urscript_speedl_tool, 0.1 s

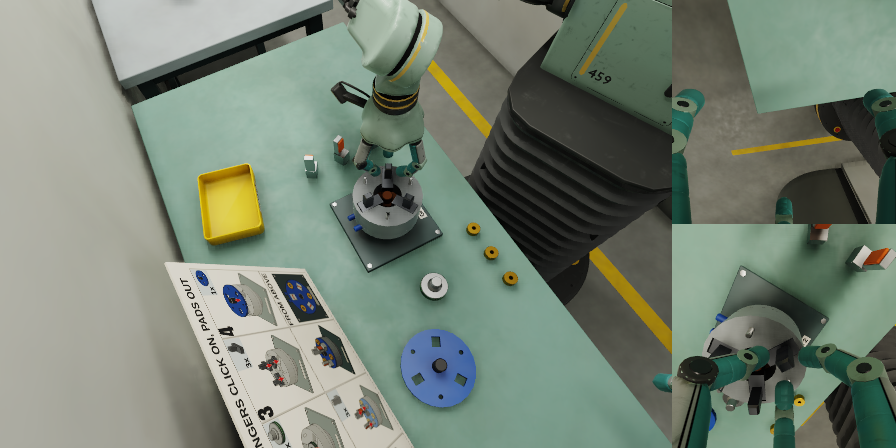R 54 551 375, 0 100 0, 89 0 45, 31, tips 0 -23 147, 20 12 146, -20 12 146. L 386 472 -28, 0 100 0, -73 0 69, 142, tips 0 82 147, 71 -41 147, -71 -41 147. Base. Camera 689, -6 90 43, 100 6 0

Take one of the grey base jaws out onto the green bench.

speedl(in_tool([-0.001, 0.001, 0.035, 0.00, 0.00, 0.00]), a=5) # right
rq_move(199) # right
set_thumb([0.000, 0.000, 0.000]) # right
set_index([0.000, 0.000, 0.000]) # right
set_middle([0.000, 0.000, 0.000]) # right
speedl(in_tool([0.000, 0.000, 0.000, 0.00, 0.00, 0.00]), a=5) # left
rq_move(0) # left
set_thumb([0.000, 0.000, 0.000]) # left
set_index([0.000, 0.000, 0.000]) # left
set_middle([0.000, 0.000, 0.000]) # left
set_base([0.000, 0.000, 0.00])
